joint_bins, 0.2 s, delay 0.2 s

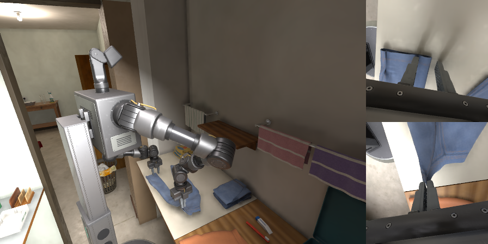R joints 60 54 -121 126 -45 -48 68, 250 -321 127, 5 1 -100, 98 -19 5, 3. L joints 1 4 -22 86 -4 -85 104, 397 176 15, 3 6 -100, 98 -21 2, 33. Torso joints 933. Base. Camera -247 -925 874, 62 71 -33, 74 -67 -5

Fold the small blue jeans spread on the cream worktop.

128 128 128 128 128 128 128 11 127 128 128 130 128 128 128 22 128 128 128 128
